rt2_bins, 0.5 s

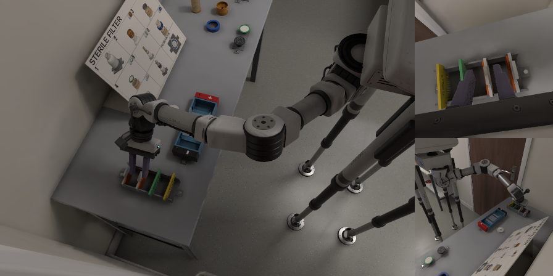R 769 398 886, -2 64 -77, 100 1 -1, 31. Base. Camera 424 632 1778, 18 -41 -89, -95 -32 -4

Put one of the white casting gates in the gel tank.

0 128 131 120 128 126 126 182 128 128 128
